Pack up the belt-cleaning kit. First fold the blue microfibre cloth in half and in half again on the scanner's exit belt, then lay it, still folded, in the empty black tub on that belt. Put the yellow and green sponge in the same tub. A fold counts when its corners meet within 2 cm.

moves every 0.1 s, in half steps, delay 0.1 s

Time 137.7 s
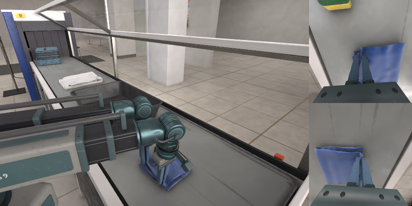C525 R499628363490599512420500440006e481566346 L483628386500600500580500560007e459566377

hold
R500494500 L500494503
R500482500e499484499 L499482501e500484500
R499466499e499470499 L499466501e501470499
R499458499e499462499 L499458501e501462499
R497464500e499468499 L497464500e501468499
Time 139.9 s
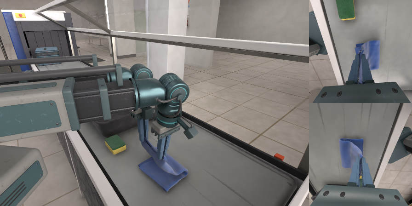C525 R499598363490599513420500440006e481537346 L483599386500600500580500560007e459537378

R499440499e499456499 L499438501e501456499
R497440500e499456499 L497438500e501456499
R497440500e499456499 L497440500e500456497
R499442499e499456499 L497442500e501456499
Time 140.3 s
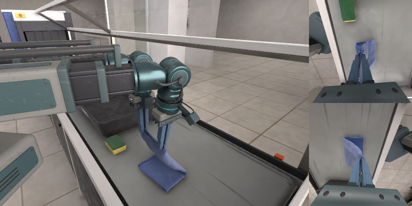C525 R499587363490599513420500440006e481525346 L483588386500600500580500560007e459525378

R499450499e497456500 L497450500e501456499
R499464499e496468501 L497464500e501468499
hold
L499496499
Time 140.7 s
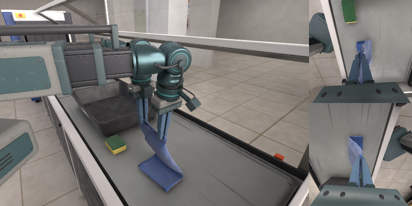C525 R499580363490599513420500440006e481518346 L483581386500600500580500560007e459518378

hold
hold
hold
hold
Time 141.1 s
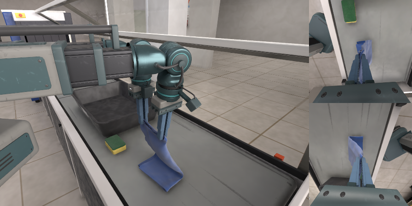C525 R499580363490599512420500440006e481518346 L483581386500600500580500560007e459518378

R526496520505500485500 L524494521509500489500
R551494540509500471500 L550492541518498478500
R562492549509500465500 L561488548520498474500
R565486549511502464500 L561484548519498473500
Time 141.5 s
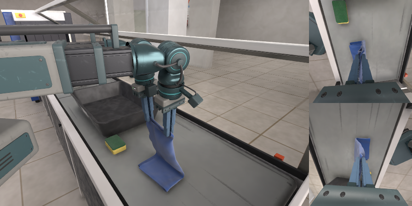C525 R506580369503599516421513440006e480518348 L490580392510599508579487560007e460518378

R568480550512502465504 L562478549520498471500
R566474551512500465500 L562474549520498471500
R566470551515500465500 L564468548520498471500
R565464549516500467500 L563464551522498470500
